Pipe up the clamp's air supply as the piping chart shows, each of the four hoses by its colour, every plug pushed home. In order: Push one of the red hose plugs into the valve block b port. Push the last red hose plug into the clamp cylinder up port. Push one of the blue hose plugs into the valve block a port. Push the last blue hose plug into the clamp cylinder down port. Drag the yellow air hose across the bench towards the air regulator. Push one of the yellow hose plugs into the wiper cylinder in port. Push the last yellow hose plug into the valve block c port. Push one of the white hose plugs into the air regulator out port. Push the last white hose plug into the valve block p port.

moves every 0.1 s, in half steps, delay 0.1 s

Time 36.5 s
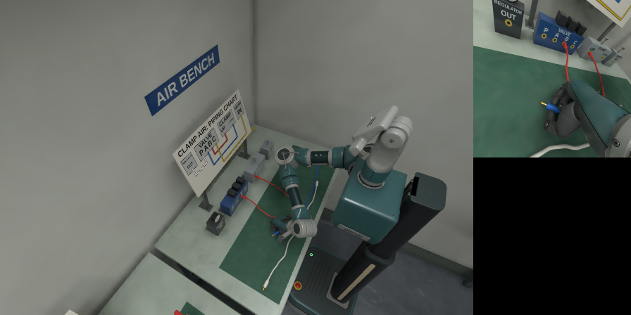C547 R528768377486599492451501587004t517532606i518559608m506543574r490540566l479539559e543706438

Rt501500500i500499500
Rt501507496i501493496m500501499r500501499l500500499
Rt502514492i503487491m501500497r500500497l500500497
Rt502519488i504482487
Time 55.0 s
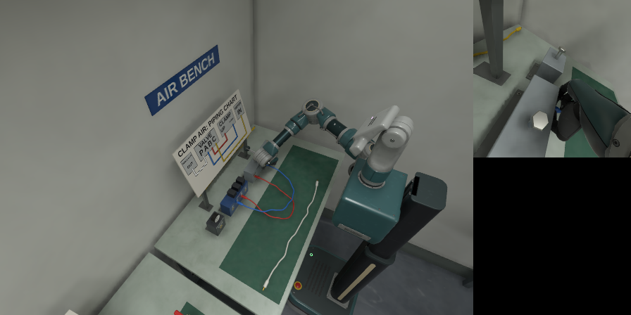C547 R522760474489599507557500582000t515536605i519556608m507545563r490542556l478542551e577675482

hold
R506498495
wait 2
R505498496t501510495i502490494
R503498497t499500500i500499500
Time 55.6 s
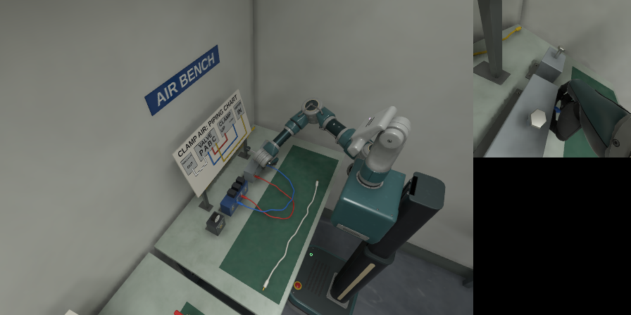C547 R523760474489599507557501582000t516536605i519556608m507545563r490542556l478542551e578675483

Rt500499500i500501500
Rt500499500i499501500
Rt500498500i499501499
R503498497t500497500i500502499
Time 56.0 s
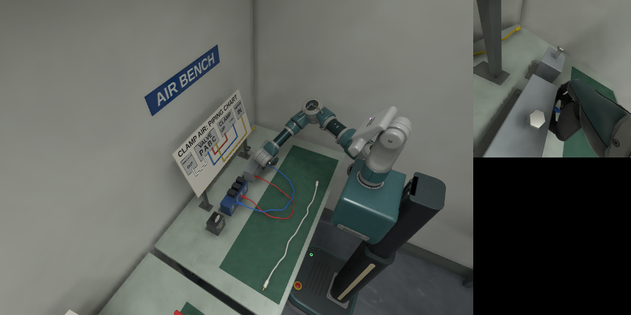C547 R523760474489599507557501582003t516533606i518558608m507545563r490542556l478542551e578675483

R510486497t500496499i500504499
R523470493500498500500i500503500
R550454497502494499500t500500499i499503500m500499503r500499502l500499502
R578450505503486497500t501502500m500498507r500499504l500499503
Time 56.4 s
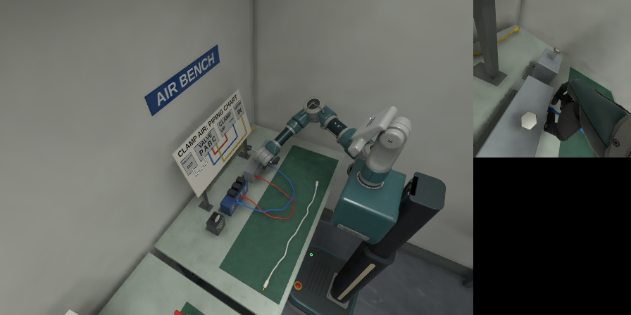C547 R526756474489599507556501583009t516529605i518562607m507545563r490542556l478542551e583672485

R595456517503474497500t501502501m500498507l501498505
R600468525505464496500m499499507r500499506l500499503
R599478537505460496500m499500505l501498503
R594486543505458496500r500499505l501499503
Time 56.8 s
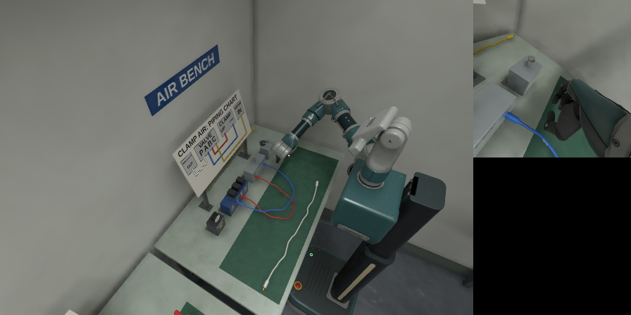C547 R546748478489599507538497592007t517531606i518563608m506543571r490540562l478540556e608667491

R583490558505458496500m500501502r500500502l501499503e672534499
R568490574507460496500r500500502e677556484
R543494592507460496500l500500501e650550470
R516498602507458496500
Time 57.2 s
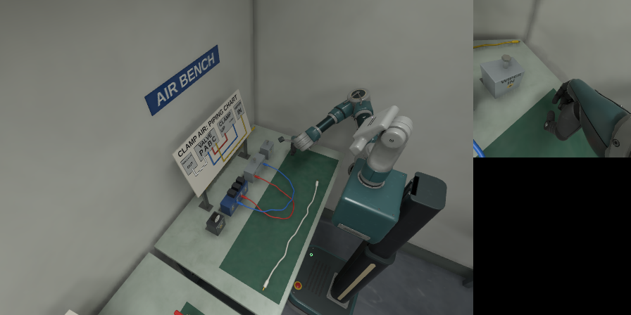C547 R562745492490599507509493599007t517531606i518564608m506543574r490540566l479539559e642675488

R484500605507458496500
R463500602507458496500
R445504596506458498500
R434504590506458498500
